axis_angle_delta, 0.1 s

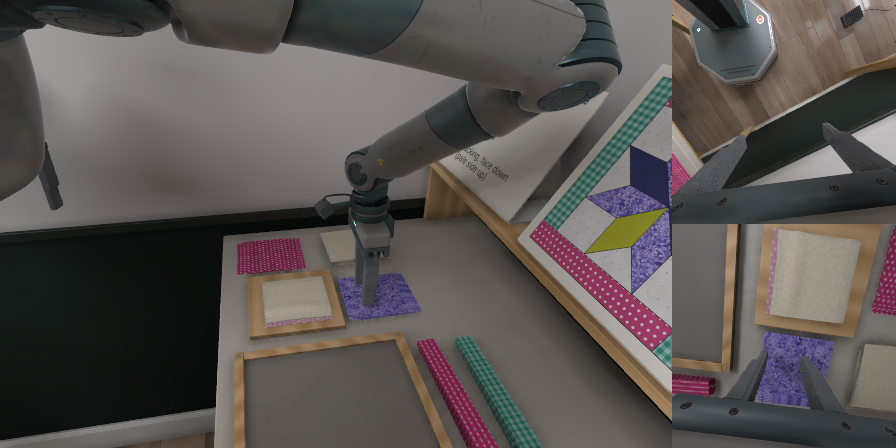R 468 -394 43, 0 0 -100, 95 32 0, 54. L 443 276 194, 0 0 -100, 0 100 0, 128. Base. Camera -222 -438 598, 85 13 -51, 15 -99 1

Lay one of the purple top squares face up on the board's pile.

right position: 0.3 -2.6 -2.0; rotation: -0.70 -0.70 -0.11 0.2
left position: 0.0 0.0 0.0
base: 0.0 0.0 0.0
